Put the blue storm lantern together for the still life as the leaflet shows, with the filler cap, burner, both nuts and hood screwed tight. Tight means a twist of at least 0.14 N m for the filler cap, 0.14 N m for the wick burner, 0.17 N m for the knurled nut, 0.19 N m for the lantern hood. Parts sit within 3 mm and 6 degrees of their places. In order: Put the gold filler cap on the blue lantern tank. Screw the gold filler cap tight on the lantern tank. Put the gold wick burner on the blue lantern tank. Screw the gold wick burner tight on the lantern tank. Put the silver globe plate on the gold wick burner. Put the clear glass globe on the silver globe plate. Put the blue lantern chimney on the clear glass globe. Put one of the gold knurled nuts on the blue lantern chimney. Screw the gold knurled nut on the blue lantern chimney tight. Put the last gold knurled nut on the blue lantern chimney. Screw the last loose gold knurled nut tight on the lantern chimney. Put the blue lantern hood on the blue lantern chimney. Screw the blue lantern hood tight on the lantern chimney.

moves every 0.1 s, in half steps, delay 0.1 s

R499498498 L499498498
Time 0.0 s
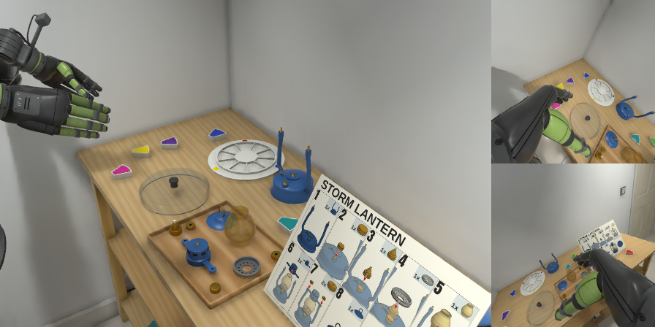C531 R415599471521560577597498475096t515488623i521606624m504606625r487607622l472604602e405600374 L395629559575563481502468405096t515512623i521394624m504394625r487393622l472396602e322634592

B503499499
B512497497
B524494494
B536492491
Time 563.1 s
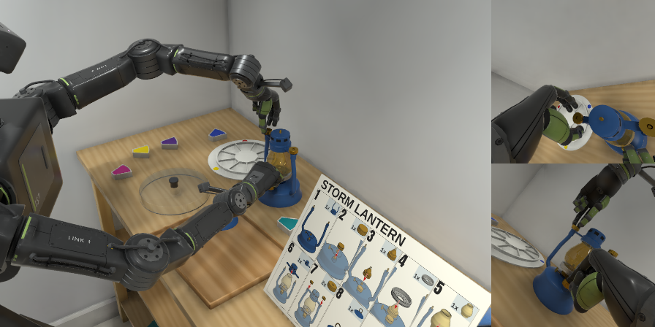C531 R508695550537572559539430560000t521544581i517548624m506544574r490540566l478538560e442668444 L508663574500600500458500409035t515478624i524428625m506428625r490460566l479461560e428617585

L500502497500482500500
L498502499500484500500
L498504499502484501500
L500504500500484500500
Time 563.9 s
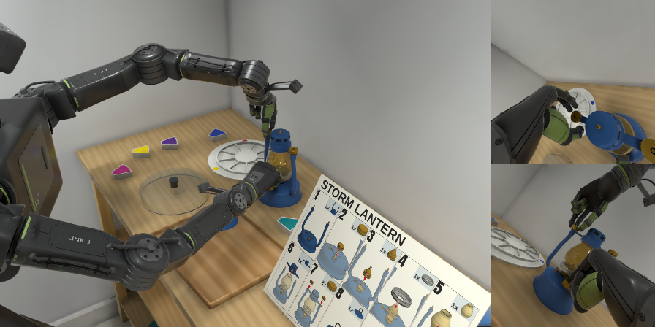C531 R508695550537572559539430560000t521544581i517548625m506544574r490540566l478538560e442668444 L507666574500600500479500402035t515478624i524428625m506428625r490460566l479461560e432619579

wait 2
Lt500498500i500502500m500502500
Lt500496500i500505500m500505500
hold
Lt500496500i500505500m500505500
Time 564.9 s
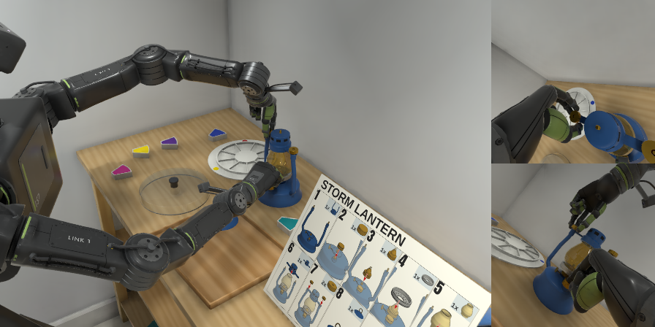C531 R508695550537572559539430560000t521544581i517548625m506544574r490540566l478538560e442668444 L508667574500600500479500402022t515473624i524436626m506435626r490460566l479461560e432619579

Lt500496501i500499500
Lt500499499i499503499m500502499
Lt501488496i498510497m499508497r500500498l500500498
Lt502478491i498516495m499514494r500500497l501500497
Ri503485493 Lt503472488i498518494m499515493
Lm500514494r500500497l501499497
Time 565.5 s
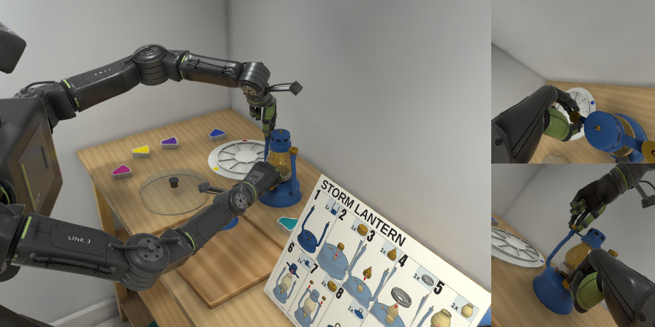C531 R508695550537572559539430560000t521544581i517548624m506544574r490540566l478538560e442668444 L508667574500600500479500402016t516469624i524438625m506437625r490460564l479461558e432619579

Lr500500497
Lt501473489i496516494l500500498
Ri503484493 Lr500500497l500500498
hold
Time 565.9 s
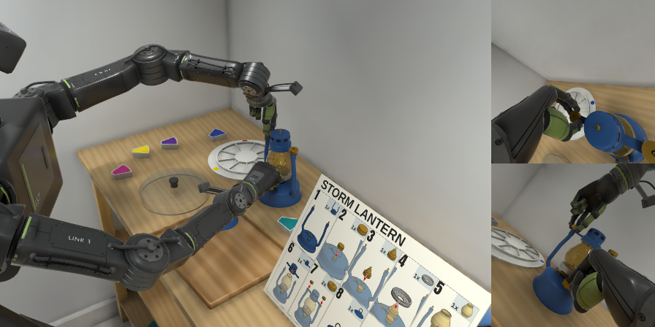C531 R508695550537572559539430560000t521544581i517548625m506544574r490540566l478538560e442668444 L508667574500600500479500402015t517468624i525438625m507437625r490460561l479460555e432619579

Lr500500497l500499498
Ri503485493
Lr499499498l500499498
hold
L500498497500504500500
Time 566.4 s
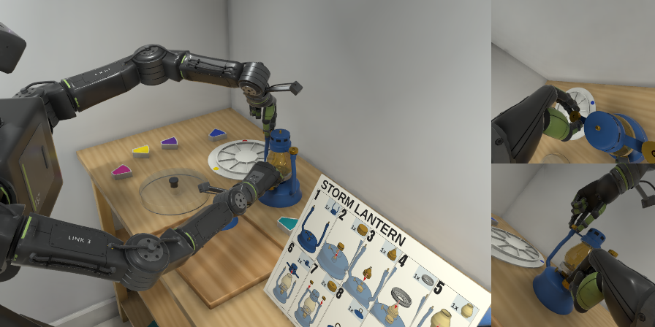C531 R508695550537572559539430560000t521544581i517548624m506544574r490540566l478538560e442668444 L508667574500600500479500402015t517468624i524438625m507437625r490459558l479459552e432619579

L500498497500510500500t500473489r500499499l500499499
L500498497500514500500
L500498497500516500500
L501498496500518500500r500499499
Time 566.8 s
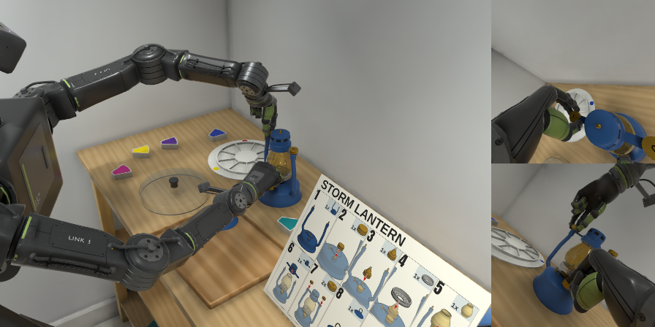C531 R508695550537572559539430560000t521544581i517548624m506544574r490540566l478538560e442669444 L508667574500600500474500404015t517468624i524438625m507437625r490458557l478458551e431619581

L501498496500518500500
L501498496500518500500
L502498497500518500500
L502498497500518500500
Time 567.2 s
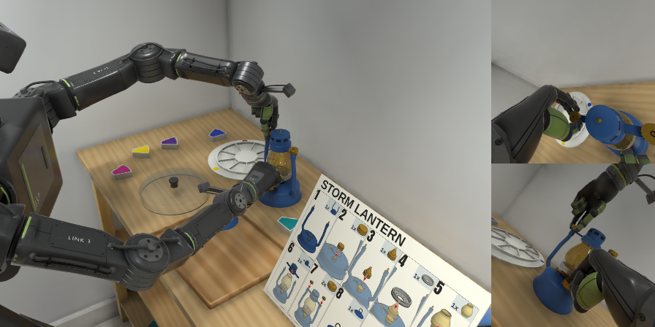C531 R508695550537572559539430560000t521544581i517548625m506544574r490540566l478538560e442669443 L508667574500600500462500408015t517468624i524438625m507437625r490458556l478458551e429619584

L501498496500518500500e490496513
L501498496500518500500t498473489r500499500
L502498497500520500500
Ri503484493 L502498497498520499500
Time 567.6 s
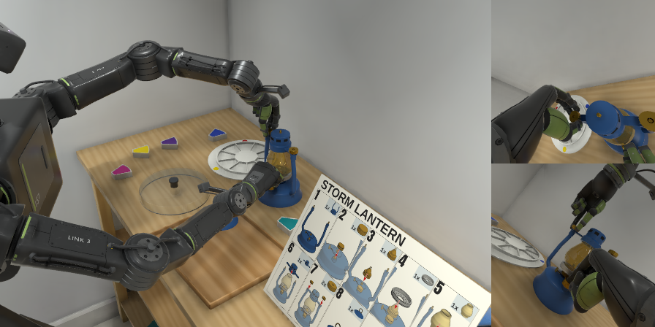C531 R508695550538572559539430560000t521544581i517548625m506544574r490540566l478538560e442668443 L508667574500600500450500413016t517468624i524438625m506437625r490457556l478458551e427619587

L501498496498518499500
L500498497500518500500
L500498497500518500500
L500498497500518500500
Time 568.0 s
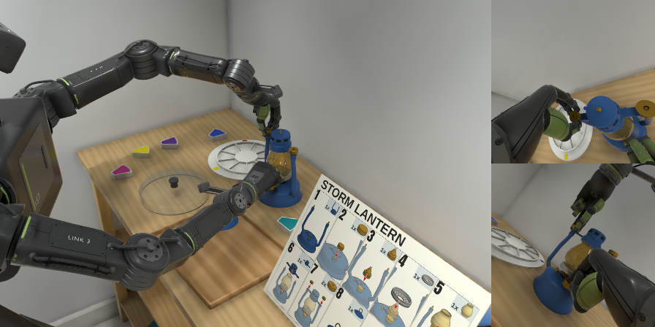C531 R508695550538572559539430560000t521544581i517547624m506544574r490540566l478538560e442668443 L508667574500600500439500421015t515468624i524438625m506438625r490457556l478458551e424619590

L502498497500518500500
Ri503485493 L502498497500518500500
L501498496500518500500
L501498496500518500500m500511496e489498511
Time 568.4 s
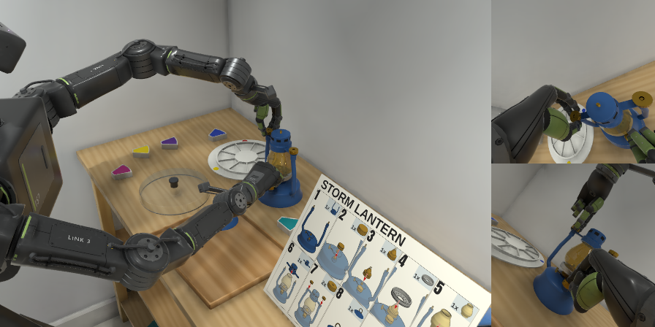C531 R508695550538572559539430560000t521544581i517547624m506544574r490540566l478538560e442668443 L508667574500600500429500429014t516468624i524438625m506439624r490457556l478458551e422620592

Ri503485493 L501498496498518499500
L501498496498516499500
L498498496500512500500
L499498494500508500500
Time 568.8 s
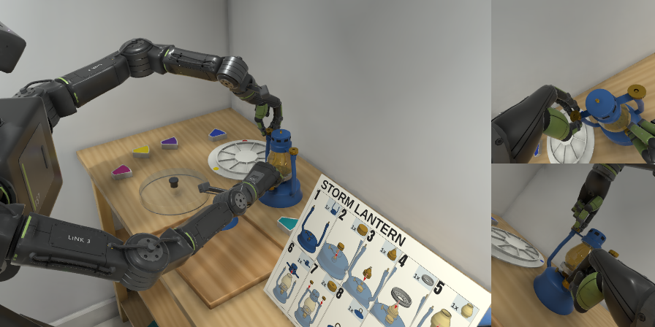C531 R508695550538572559539430560000t521544581i517548625m506544574r490540566l478538560e442668443 L508667574501600500421500438014t516468624i524438626m506439625r490457556l478458551e420620595

Ri503484493 L501498496500506500500
L501498496499506502500t497474489i496518493m500511495
Ri503485493 L499498494499508502500
L499498494500508500500
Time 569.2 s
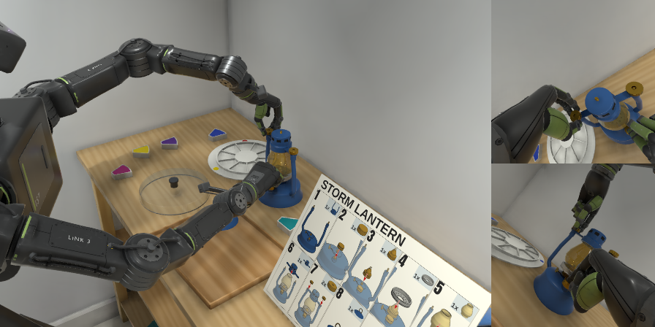C531 R508695550538572559539430560000t521544581i517547624m506544574r490540566l478538560e442668443 L508667574500600500419500442014t517467624i524437626m506439625r490457556l478458551e419620595

L499498494500506500500
L499498494500506500500
Ri503485493 L501498496500508500500
L500500497500508500500
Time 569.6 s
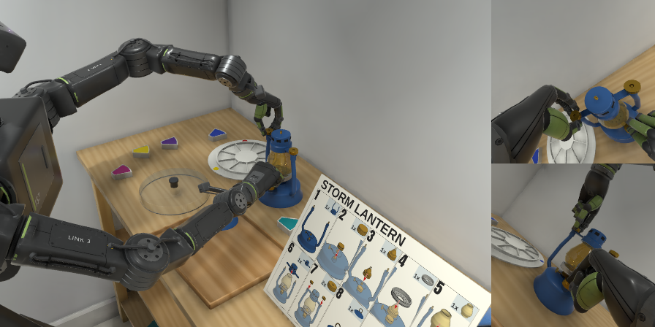C531 R508695550538572559539430560000t521544581i517547624m506544574r490540566l478538560e442668443 L508667574500600500416500445015t517467623i523437626m506439625r490457556l478458551e419620596

L498500496500506500500
Ri503484493 L498498496499510502500
L500498497499516502500t496475489i498520493
Ri503485493 L501498496500518500500
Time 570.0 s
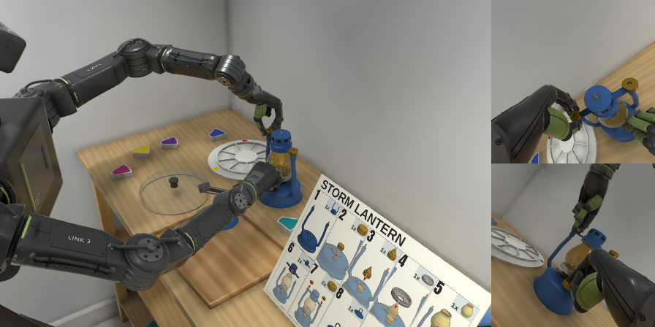C531 R508695550538572559539430560000t521544581i517547624m506544574r490540566l478538560e442668443 L508667574500600500414500450014t517467623i523436626m506439625r490457556l478458551e418621597

Ri503486494 L501498496500518500500
L501498496500518500500
L500498497500520500500
L498498496500516500500
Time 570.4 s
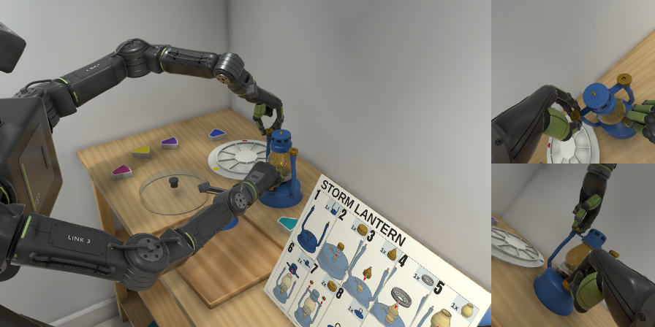C531 R508695550538572559539430560000t521544581i517547624m506544574r490540566l478538560e442668443 L508667574500600501408500461014t517467623i526438626m506439625r490457556l478458551e416622598

Ri503487494 L498498496499510502500
L500500497499508502500t504475489m500513494e496494502
L501502498500508500500
L498500499500506500500t505476490
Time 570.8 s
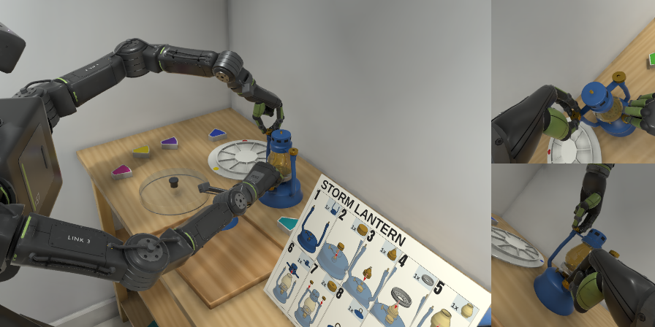C531 R508695550538572559539430560000t521544581i517548624m506544574r490540566l478538560e442668443 L508666574500600500405500469007t513463622i526441625m506440624r490457556l478458551e415621599

Ri503485494 L500500497500506500500i495515494
L500502497500510500500i495516494
Ri503486494 L500502497499514502500
L500502497499512502500
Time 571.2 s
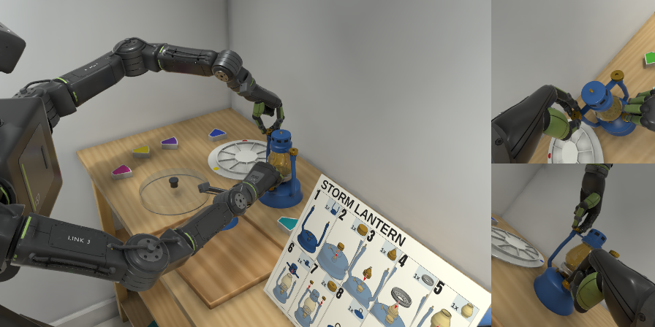C531 R508695550538572559539430560000t521544581i517547624m506544574r490540566l478538560e442668443 L508666574501600500403501474010t516464623i526439626m506440625r490457556l478458551e414621600

Lt502475489i495518493m499514493
Ri502488495 L501500498500498500500m499513494
hold
Ri502489495
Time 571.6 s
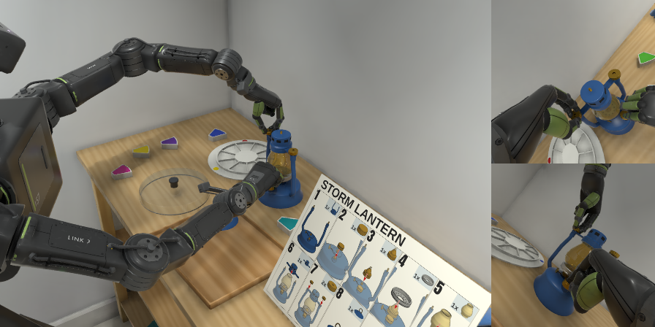C531 R508695550538572559539430560000t521543581i518547624m506544574r490540566l478538560e442668443 L508666574500600499402500478006t518462623i524439626m505443624r490457556l478458551e414622600

hold
Ri500489495
Ri501489495
Lt500481492i498514495m500509496
Lt500494498i499504499m500503499
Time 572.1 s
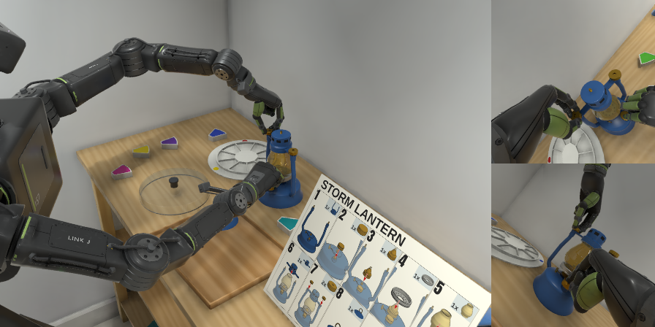C531 R508695550538572559539430560000t521544581i519546624m506544574r490540566l478538560e442668443 L508666574500600499403500478008t518464623i524439626m505443624r490457556l478458551e414622600

Ri502488495 Lt500501500i499499500m500499500
Lt500502500i499498500m500497500
Ri502489495 Lt499504499i499497499m501496499
Ri500490495 Lt497511500i499492498m501488500r500500503l500500503
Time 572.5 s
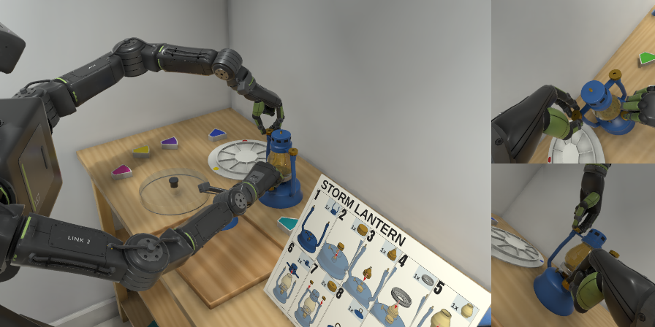C531 R508695550538572559539430560000t521544581i519546624m506544574r490540566l478538560e442668443 L508666574500600500403500478015t519467624i524434627m504440625r490457556l478458551e414622600

Ri500490495 Lt496513500i499492498m501487500r500502506l501502505
Lt497509501i500494499m502488500r500504505l501503504
Ri494492496 Lt499502500i501500500m501497500r500502505l500502504
R495532496i495491495 Lt500499501m501502501r500499503l500500503
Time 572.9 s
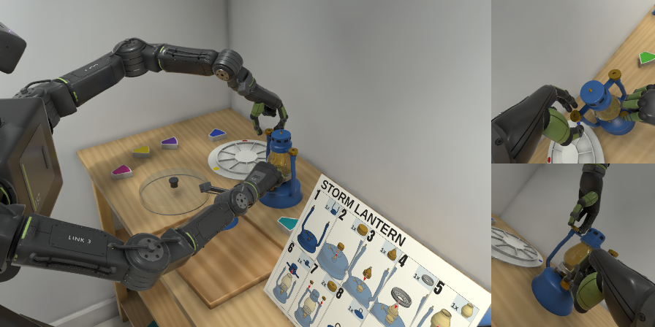C531 R509695549538572559539430560000t521543581i525544624m506544574r490540566l478538560e442668443 L508667574500600499403500478038t516479624i523426625m505426625r490459561l479460555e414622600

R495530496i495492496 Li500502501r500499503
Lr500500502l500500502
Ri502489494 L502496497500498500500m500501500
R505530494 L502488497500490500500r500501501
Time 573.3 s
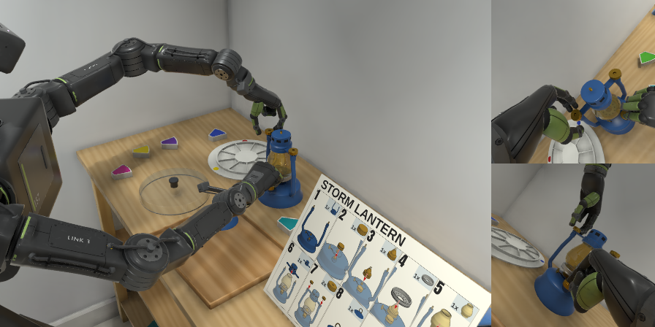C531 R507695550537572559539430560000t521544581i517547624m506544574r490540566l478538560e442668443 L508666574500600499403500477035t515478625i524428626m506428626r490459565l479460559e414622600

Ri502489495 L501480498500482500500
L500482497500472500500
Ri501490496 L500488497502466501500
Ri502488495 L500494497502464501500
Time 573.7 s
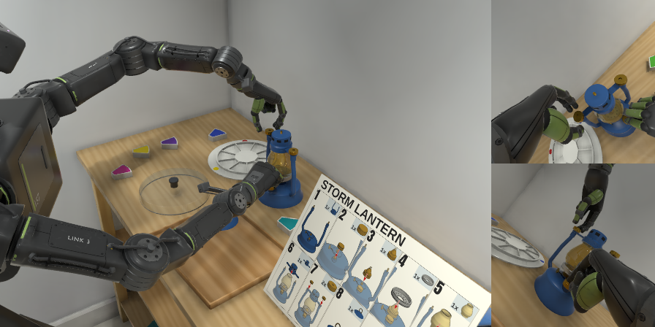C531 R508695550537572559539430560000t521544581i517548624m506544574r490540566l478538560e442669443 L508663574500600499408500462035t515478625i524428626m506428625r490460566l478461559e416620598

L501494498500464500500
L501496498500466500500
L501496496502470501500
L500496497502474501500e519488479
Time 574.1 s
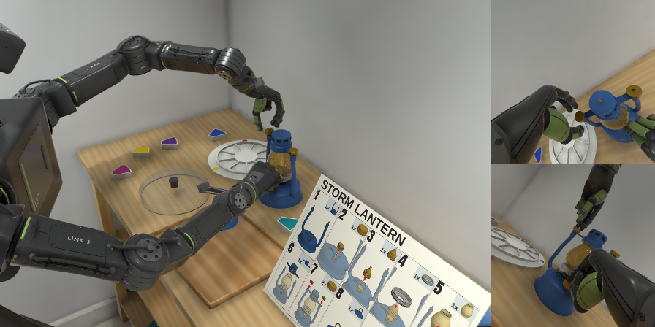C531 R508695550537572559539430560000t521544581i517548624m506544574r490540566l478538560e442668443 L508662574501600499419500441035t515478625i524428626m506428625r490460566l478461559e419618595

L501496498500478500500
L500498500500482500500
L500498500500486500500
L500498500502492501500
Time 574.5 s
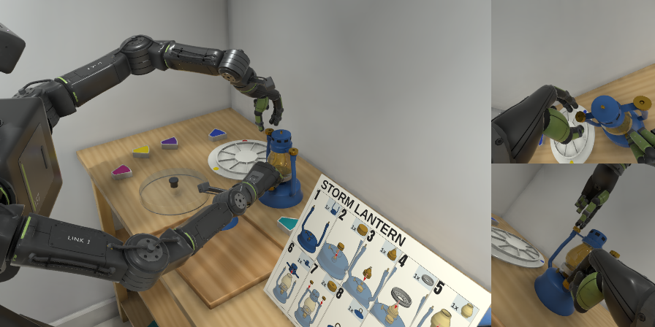C531 R508695550537572559539430560000t521544581i517548624m506544574r490540566l478538560e442668443 L508661574501600500431500428035t515478625i524428626m506428625r490460566l478461559e422617592

L501500498
L501500498500500500500
hold
hold
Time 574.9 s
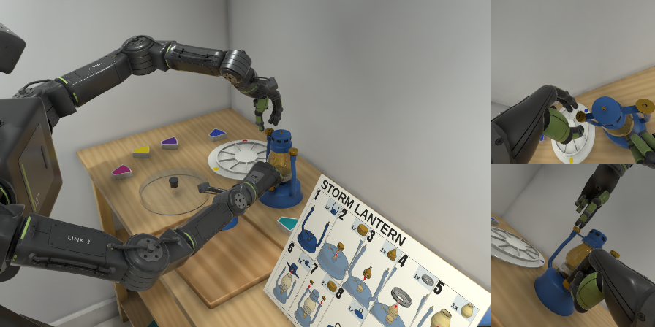C531 R508695550537572559539430560000t521544581i517548624m506544574r490540566l478538560e442668443 L508661574500600500433500426035t515478625i524428626m506428625r490460566l478461559e423617591

hold
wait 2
L501500498500492500500
L504502498500480500500
L505506496500470500500
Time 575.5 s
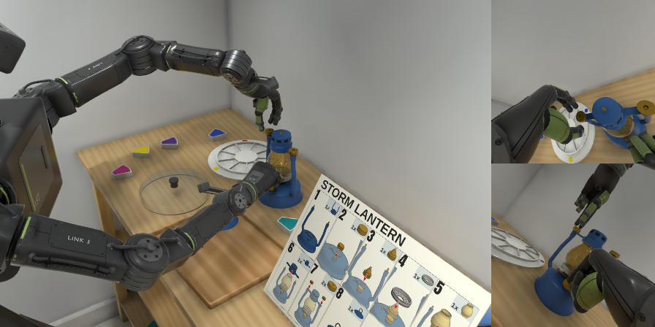C531 R508695550537572559539430560000t521544581i517548624m506544574r490540566l478538560e442668443 L508661574500600500437500423035t515478625i524428626m506428625r490460566l478461559e423617591

L504506498500468500500
L503504500502470501500
L503502500502476501500
L501502498500480500500
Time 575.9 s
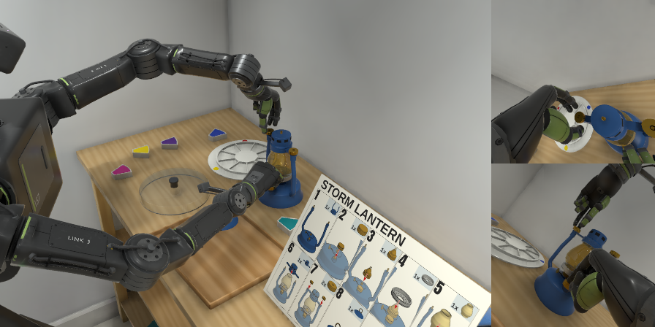C531 R508695550537572559539430560000t521544581i517548624m506544574r490540566l478538560e442668443 L508663574500600500456500410035t515478625i524428626m506428625r490460566l478461559e427617585

Ri502488495 L501502498500482500500
L503502500500484500500e512494481
Ri503486494 L503504500500484500500
L503504500500484500500
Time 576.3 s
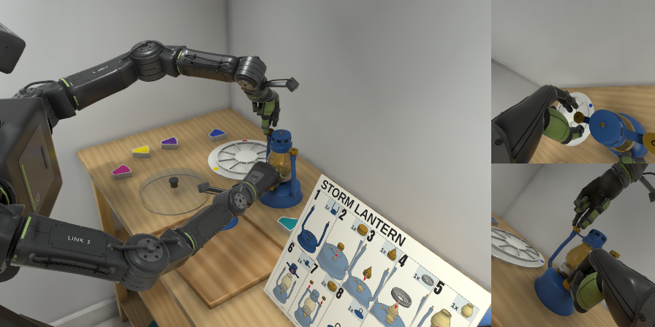C531 R508695550537572559539430560000t521544581i517548624m506544574r490540566l478538560e442668443 L509663574500600500468500405035t515478625i524428626m506428625r490460566l478461559e430617581

Ri503487494 L501506498500484500500
L501510498500488500500
L501518498500492500500
Ri503486494 L501516498
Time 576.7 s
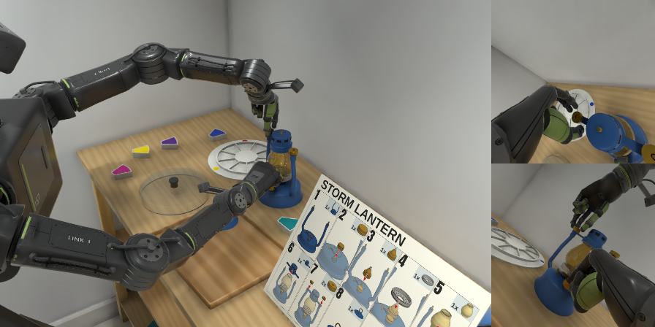C531 R508695550537572559539430560000t521544581i517547624m506544574r490540566l478538560e442668443 L509665573500600500478500402035t515478625i524428626m506428625r490460566l478461559e432618578

Ri504486493
Ri503487494
Ri503488494
hold
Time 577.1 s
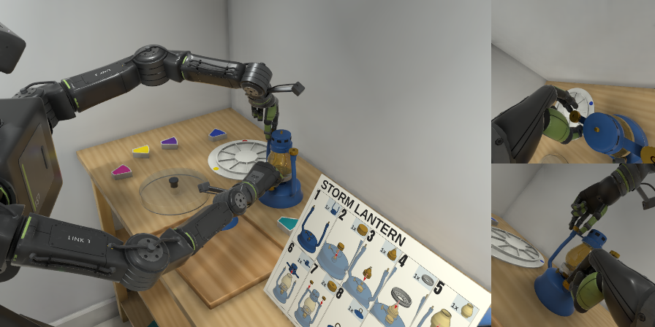C531 R508695550537572559539430560000t521544581i517548624m506544574r490540566l478538560e442668443 L509667573500600500479500402035t515478625i524428626m506428625r490460566l478461559e432619578

hold
Ri502489495
L499498502
Ri502489495
hold
Ri502489495
hold
Lt500494500i500506500m500505500
Ri501490496
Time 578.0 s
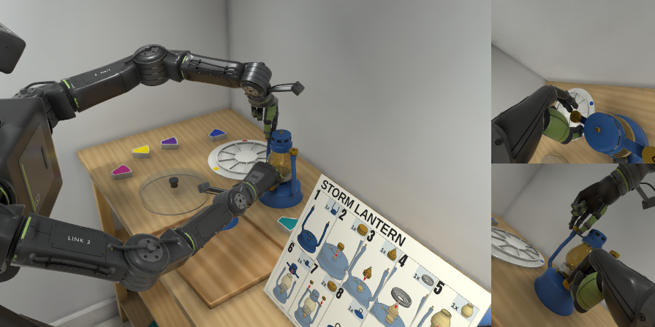C531 R508695550537572559539430560000t521544581i517548624m506544574r490540566l478538560e442668443 L509667574500600500479500402034t515478625i524429626m506429625r490460566l478461559e432619578

Lt499494500i500506500m500505500
Ri502489495 Lt499494500i500506500m500506500
Ri502488495 Lt500495500i500506500m500505500
Lt500494500i500502500m500506500
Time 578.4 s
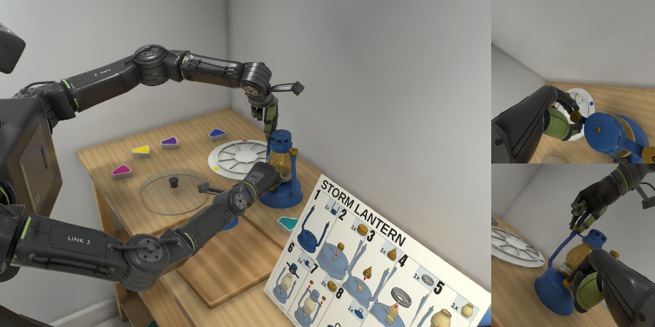C531 R508695550537572559539430560000t521544581i517548624m506544574r490540566l478538560e442669443 L509667574500600500479500402020t515470625i524436626m506436626r490460566l478461559e432619578

L501500498t501493498i499506499m500503499
Ri503488494 Lt502481493i498511496m499508496r500500498l501500498
Ri503487494 Lt503472488i498516494m499512493r500500497
Ri502488495 Lt503477491i498513495m500510495l501500497
Ri501490496 Lt503478492m500509496r500500497
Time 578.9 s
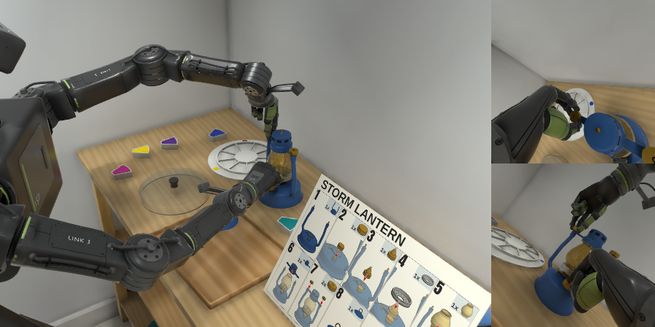C531 R508695550537572559539430560000t521544581i517548624m506544574r490540566l478538560e442668443 L509667574500600500479500402015t514468624i525438626m506438625r490460564l479461558e432619578

Ri502489495 Lr500500497l501500498
Ri503487494 Lr500500497l500500498
Ri502488495
Ri502489495 Lr500500497l500500498
Ri502488495
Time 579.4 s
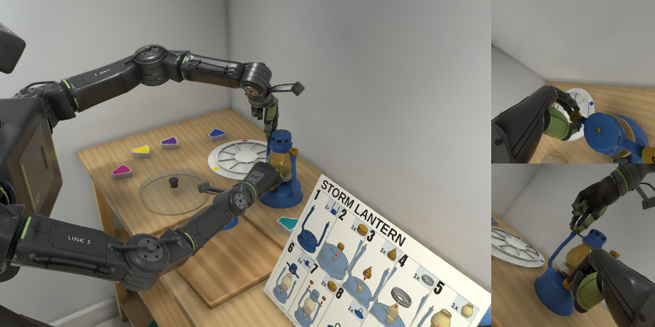C531 R508695550537572559539430560000t521544581i517548624m506544574r490540566l478538560e442668443 L509667574500600500479500402016t514468624i524437626m506438625r491460560l479460554e432619578

L501498498500506500500t504478492i498513496r500499498l500499498
L501498498500512500500
Ri503487494 L501498498500514500500
L501498498500516500500r499499499l500499499
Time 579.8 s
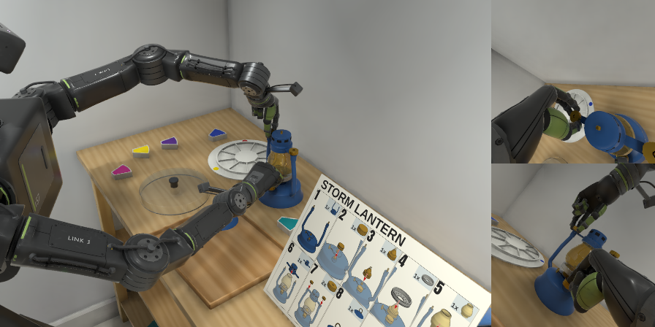C531 R508695550537572559539430560000t521544581i517548624m506544574r490540566l478538560e442668443 L509667574500600500474500404015t515468624i525437626m506438625r491459558l479460552e432619579

L503498500500518500500t503477491i497513495
Ri502488495 L503496500500518500500t503475491i497514495m500510496l500499499
L503496500500518500500t502472489i497515495m500511495r500499499
L503496500500518500500t502470487i497517494m500513494
